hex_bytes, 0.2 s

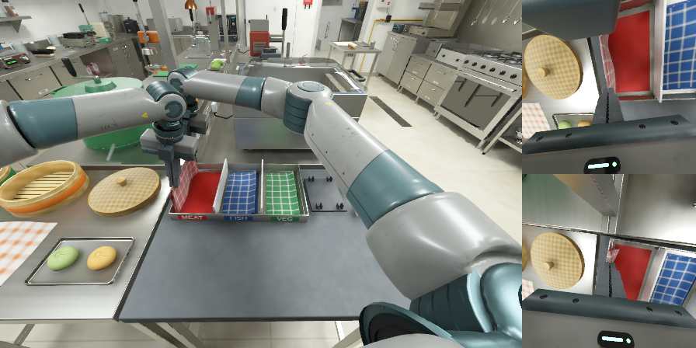R -262 427 580, -21 98 1, 98 21 -2, 2. L -265 428 446, -21 98 1, 98 21 -1, 2. Base. Camera 544, 0 66 75, 100 0 0

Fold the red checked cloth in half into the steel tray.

800800800800800800FFF7FF7FF80A800800800FFF800800800
